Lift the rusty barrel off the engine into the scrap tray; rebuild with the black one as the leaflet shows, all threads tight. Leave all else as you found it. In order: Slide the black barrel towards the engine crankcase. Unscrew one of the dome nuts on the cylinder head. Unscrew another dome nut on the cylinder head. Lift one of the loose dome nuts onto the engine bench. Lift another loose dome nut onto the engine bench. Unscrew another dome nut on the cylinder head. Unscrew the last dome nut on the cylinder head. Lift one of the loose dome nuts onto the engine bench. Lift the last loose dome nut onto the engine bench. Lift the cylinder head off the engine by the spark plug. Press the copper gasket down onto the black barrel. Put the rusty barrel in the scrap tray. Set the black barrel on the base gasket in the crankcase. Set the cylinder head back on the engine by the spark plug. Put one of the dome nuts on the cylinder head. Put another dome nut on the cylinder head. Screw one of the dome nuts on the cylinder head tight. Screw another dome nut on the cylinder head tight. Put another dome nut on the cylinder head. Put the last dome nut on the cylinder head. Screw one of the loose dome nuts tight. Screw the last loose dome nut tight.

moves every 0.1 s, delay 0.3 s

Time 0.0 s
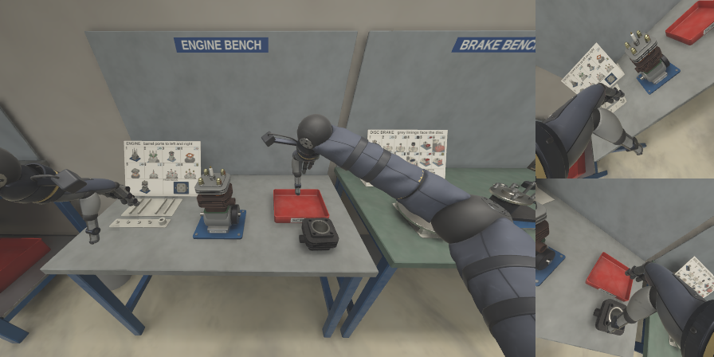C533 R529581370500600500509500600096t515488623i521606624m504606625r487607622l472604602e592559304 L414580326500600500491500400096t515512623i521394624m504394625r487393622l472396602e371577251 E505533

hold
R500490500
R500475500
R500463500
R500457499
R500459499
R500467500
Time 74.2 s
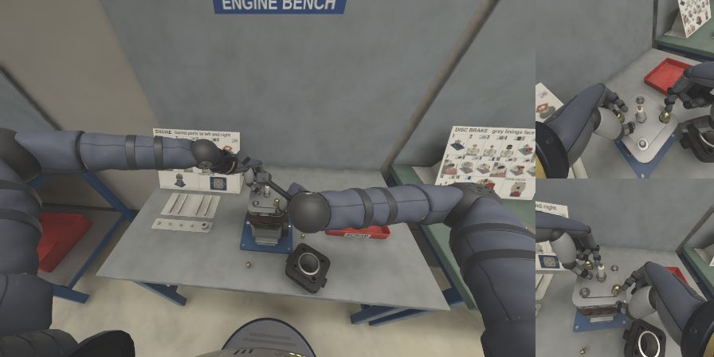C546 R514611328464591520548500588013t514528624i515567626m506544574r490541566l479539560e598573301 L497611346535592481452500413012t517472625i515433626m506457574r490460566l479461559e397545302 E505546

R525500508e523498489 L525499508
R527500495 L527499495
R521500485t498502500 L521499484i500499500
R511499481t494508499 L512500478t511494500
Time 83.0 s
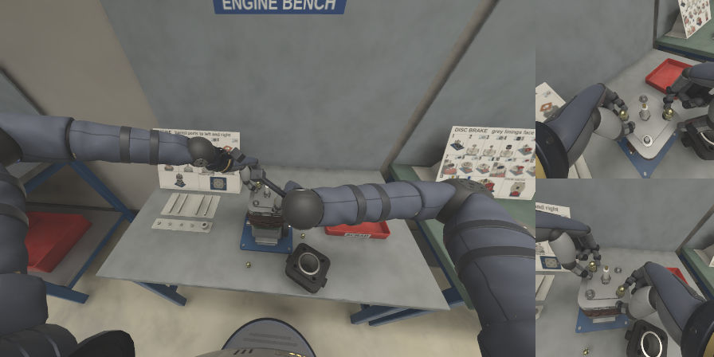C546 R511610330464591520549500587015t514528624i514572626m506544574r490541566l479539560e596572303 L495610348536592481451501413014t516472625i515429626m506457574r490460566l479461559e399538302 E505546

R527499496 L527499496e518493511
R522500486t498502500 L522499485
R510499480t494507499 L511501477t511494501
R496500480t495508499e491501505 L497500480t511491500
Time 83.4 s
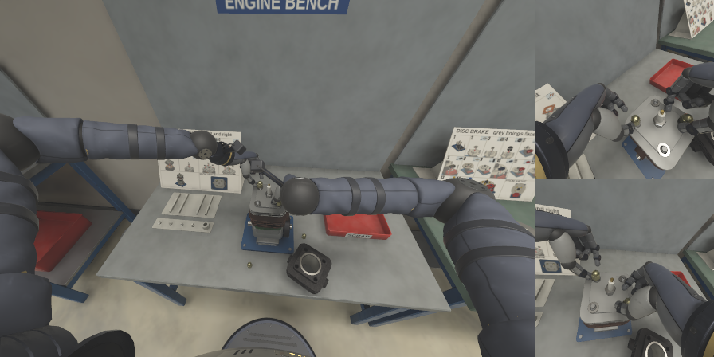C546 R514610336464591519548501588015t517525624i516567625m506544574r490541566l479539560e599571301 L498610355535591480451500413016t512476625i515433626m506457574r490460566l479461559e404539305 E505546

R480500491t499502500e477499513 L480500492t503497500
R470500504 L471500505t499500500
R479500514t501499500 L479500514
R493500517 L494501517e503501503
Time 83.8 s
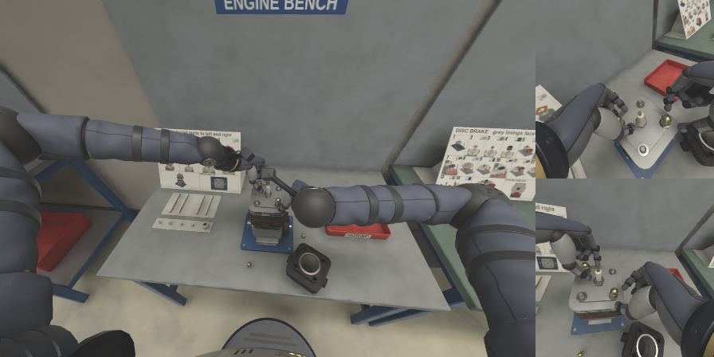C546 R516610329464591520548500588013t514527624i516567625m506544574r490541566l479539560e601572299 L501610347535592480451500413013t516473625i515433626m506457574r490460566l479461559e402537305 E505546

R503500512 L503500511e507498505
hold
hold
hold
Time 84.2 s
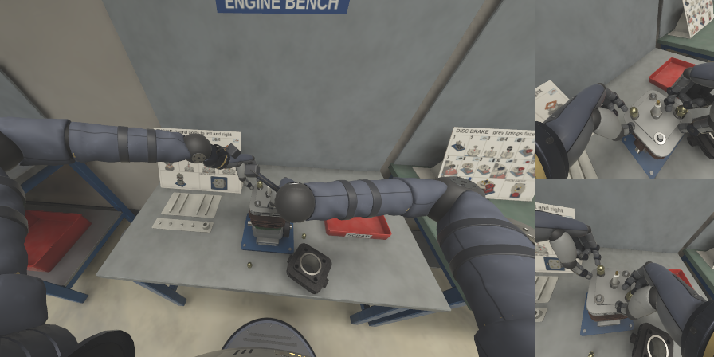C546 R510610333465592519548500588013t514527624i515567625m506544574r490541566l479539560e596571303 L494610352536591480452500413013t515473625i515433626m506457574r490460566l479461559e401538302 E505546

L498500500
hold
R505500503 L505500503
R512499508 L512499508
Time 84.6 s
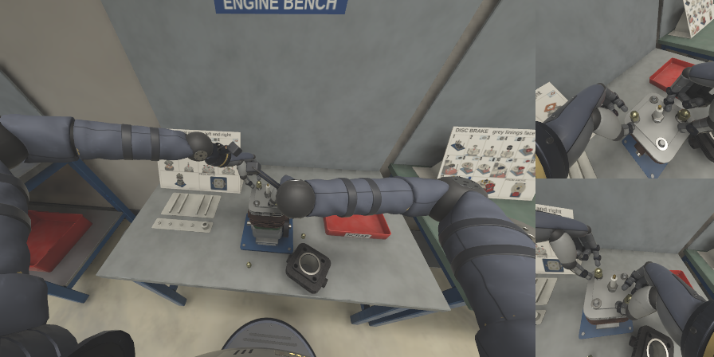C546 R510610334464591519548500588013t514527624i516567625m506544574r490541566l479539560e595571303 L494610353535591481451500413013t515473625i515433626m506457574r490460566l479461559e401538303 E505546

R517499506 L518500505
R522500496 L522500496
R520500487 L519500487t505496499
R512500483t494507499 L512500481t511493500
